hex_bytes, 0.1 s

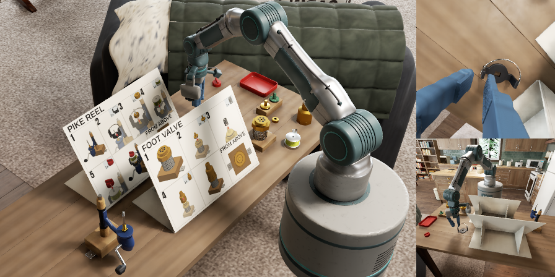R 1 1327 1727, 1 100 0, -25 0 -97, 22. Base. Camera 1410, 2 66 75, 100 -3 0

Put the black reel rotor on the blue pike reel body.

7FE80080D800800800C1C800800800
